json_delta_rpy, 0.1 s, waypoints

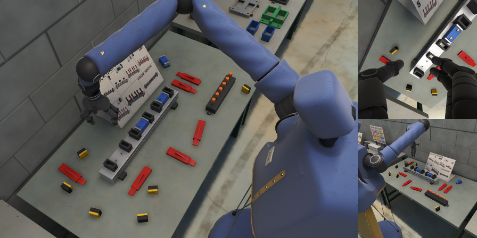R 850 -207 275, 1 0 -100, -98 -22 -1, 67, tips 0 -45 177, 15 44 178, -15 44 178. Base. Camera 384 485 1379, 10 -57 -82, -98 -18 0

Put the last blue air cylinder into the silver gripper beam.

{"arm": {"position": {"x": -11.0, "y": -59.5, "z": 0.5}, "rotation": {"roll": -0.4, "pitch": 0.0, "yaw": 2.5}, "thumb": {"thumb_x": 0.0, "thumb_y": -0.2, "thumb_z": 0.0}, "index": {"index_x": 0.0, "index_y": 0.4, "index_z": 0.0}, "middle": {"middle_x": 0.0, "middle_y": 0.4, "middle_z": 0.0}}}
